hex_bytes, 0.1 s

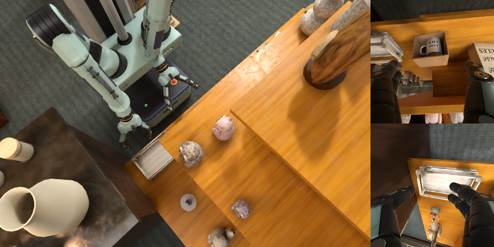R -326 1114 279, 6 92 -38, 77 20 60, 80, tips 0 -52 177, 15 51 178, -15 51 178. L -96 1118 518, 49 69 -54, 75 0 67, 152, tips 0 92 177, 15 -91 178, -15 -90 178. Camera 1301, -7 95 31, 100 7 0

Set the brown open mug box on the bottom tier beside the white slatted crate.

8008008008008008007848008008008008008008008008007E08157BA7E583D812000800800800800800800800800800
